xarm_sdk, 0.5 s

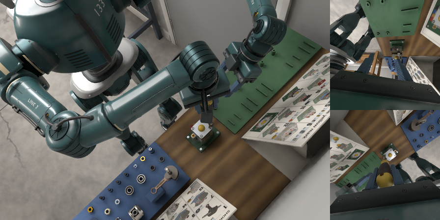R 458 90 239, 0 0 -100, -45 -89 0, 33. L 416 198 160, -22 -54 -81, 93 -38 0, 60. Base. Camera 692 -94 888, -42 14 -89, 66 72 -20
right.set_servo_cartesian([458.0, 89.8, 239.4, -179.8, 0.1, -26.5])
right.set_gripper_position(253)
left.set_servo_cartesian([416.2, 197.6, 160.0, 179.9, 35.9, 67.6])
left.set_gripper_position(462)
base.move(0.0, 0.0, 0.0)

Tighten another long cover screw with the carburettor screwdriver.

right.set_servo_cartesian([461.1, 90.9, 235.3, -180.2, 0.0, -86.3])
right.set_gripper_position(0)
left.set_servo_cartesian([416.5, 197.7, 159.8, 179.9, 35.9, 67.7])
base.move(-0.1, 0.1, 0.0)
